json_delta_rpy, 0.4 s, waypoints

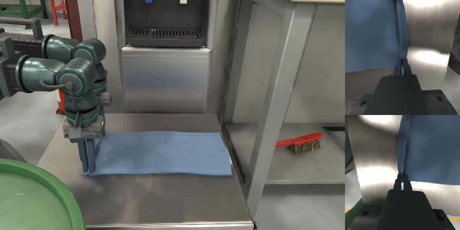R 299 -487 447, -2 2 -100, 70 -71 -3, 5. L 403 -383 447, 0 0 -100, -71 70 0, 5. Camera 56 -971 909, 64 57 -52, 68 -74 3

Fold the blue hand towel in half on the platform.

{"right": {"position": {"x": 0.6, "y": 0.5, "z": 45.1}, "rotation": {"roll": 0.1, "pitch": 0.1, "yaw": 0.0}}, "left": {"position": {"x": 0.5, "y": 0.2, "z": 45.1}, "rotation": {"roll": 0.1, "pitch": 0.0, "yaw": 0.0}}}
